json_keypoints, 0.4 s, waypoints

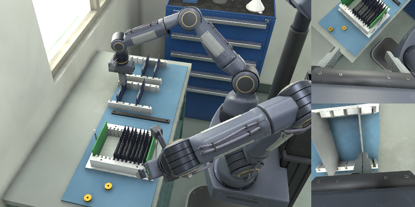R 602 -226 79, 0 0 -100, 100 -1 0, 0. L 310 351 272, 33 -42 -85, -79 -61 0, 110. Base. Camera 197 908 1058, 16 -72 -68, -98 -22 0
{"right": {"points": [602.4, -225.7, 199.2, 592.3, -226.0, 79.2, 612.3, -226.1, 79.2]}, "left": {"points": [270.7, 401.7, 373.5, 258.4, 311.2, 272.1, 361.0, 391.1, 271.8]}, "base": [0.0, 0.0, 0.000]}

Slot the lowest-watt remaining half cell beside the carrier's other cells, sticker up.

{"right": {"points": [600.7, -217.3, 263.0, 590.5, -217.6, 143.1, 610.5, -217.7, 143.0]}, "left": {"points": [270.8, 401.4, 373.6, 258.6, 311.0, 272.1, 361.2, 390.8, 271.8]}, "base": [0.0, 0.1, 0.000]}
